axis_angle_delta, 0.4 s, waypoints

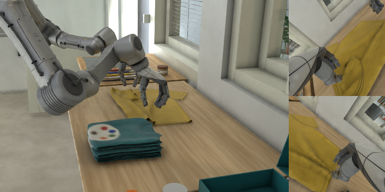R 575 -153 80, -10 0 -99, 99 0 -10, 28, tips 15 29 134, 25 73 135, 7 73 135, -11 74 132. L 573 174 57, 0 0 -100, -95 32 0, 26, tips 15 -30 134, 25 -72 136, 6 -72 135, -11 -72 131. Base. Camera 210 -1319 532, 26 91 -33, 96 -27 1

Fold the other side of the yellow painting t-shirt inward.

right position: 5.3 -0.4 0.0; rotation: -0.78 -0.25 0.58 0.1; gripper: 2.9; thumb: 0.0 0.0 0.0; index: 0.0 0.0 0.0; middle: 0.0 0.0 0.0; ring: 0.0 0.0 0.0
left position: 0.6 -0.3 -0.9; rotation: 0.07 0.12 -0.99 1.8; gripper: 2.6; thumb: 0.0 0.0 0.0; index: 0.0 0.0 0.0; middle: 0.0 0.0 0.0; ring: 0.0 0.0 0.0
